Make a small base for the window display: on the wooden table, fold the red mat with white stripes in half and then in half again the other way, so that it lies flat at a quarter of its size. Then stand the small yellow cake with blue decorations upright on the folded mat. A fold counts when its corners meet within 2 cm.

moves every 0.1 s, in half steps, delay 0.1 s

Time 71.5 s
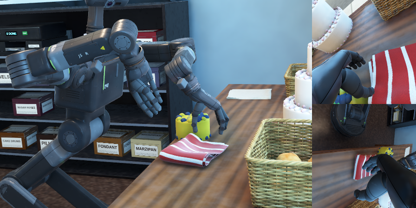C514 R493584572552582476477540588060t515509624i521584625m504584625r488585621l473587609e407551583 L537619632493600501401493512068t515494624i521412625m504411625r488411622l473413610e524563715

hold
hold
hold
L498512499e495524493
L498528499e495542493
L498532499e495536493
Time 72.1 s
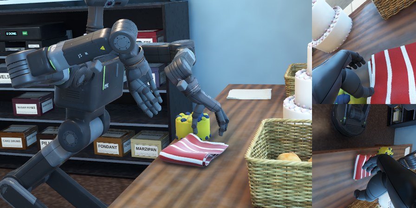C514 R493584572552582476477540588060t515509624i521584625m504584625r488585621l473587609e407551583 L536621632493600501401492512068t515494624i521412625m504411625r488411622l473413610e524565714

L500526500
L499520502
L497516503
L497508503
hold
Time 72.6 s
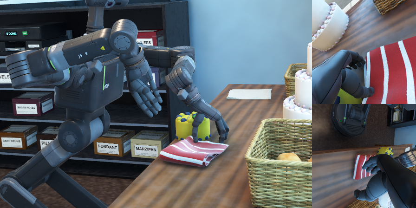C514 R493584572552582476477540588060t515509624i521584625m504584625r488585621l473587609e407552583 L537627631493600501401493512068t515494624i521411625m504411625r488411622l473413610e523570714

hold
R499498502 Lt501506500i500495500m500495500r500495500l500493498
Lt501509500i500492500m500494500r500493500
Lt501509500i500492500l499493497
Lt500506500i500495500l499495498
hold
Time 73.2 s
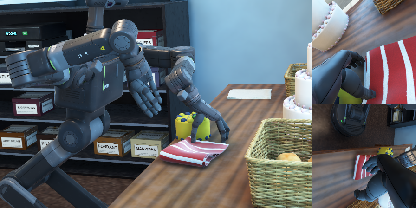C514 R493584572552582476477540588060t515509624i521584625m504584625r488585621l473587609e407552583 L537627632493600501401493512084t516504624i521403625m504406625r488405622l473407608e523571714

Lt499500500i500499500m500501500r500501500l500498499
Lt500492501i500504500m500502500r500505500l500502501
Lt500484501i500508501m500504500
Lt501478501i500511501m500505500
Lt500486500i500507501m500505500r500503500l500501500
Lt500495499m500504500r500505500l500503501
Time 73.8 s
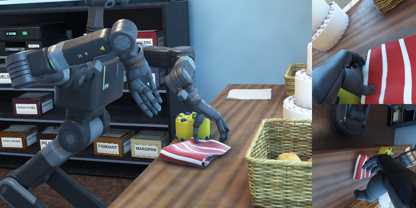C514 R493584572552582476477540588060t515509624i521584625m504584625r488585621l473587609e407552583 L536627631493600501401493512062t516488626i521411626m504410625r488409622l473409608e523571714

Li500502499m500504500r500507500l500505501
Lt500501499i500503499m500504500r500507500l500506500
Lm500504500r500506500l500506500
Li500502500m500504500r500505500l500505500
Li500502500r500504500l500504500
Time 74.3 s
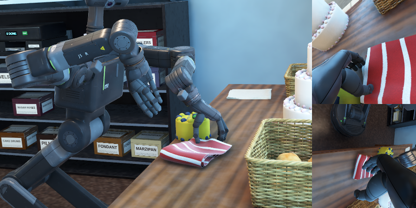C514 R493584572552582476477540588060t515509624i521584625m504584625r488585621l473587609e407552583 L537627631493600501401493512057t516488624i521415626m504417625r488419622l473417609e523571714

Lt499502500i501500500m500500501r499500500l499500500
L496498502t499511501i500491501m500489501r500488501l499489498
L493498502t500521500i500482500m500479501r500476500l500482496
L492498503498500499500t500521498i500482498m500479499r500479499l501482494
L492498503t500516497i500488497r500487499
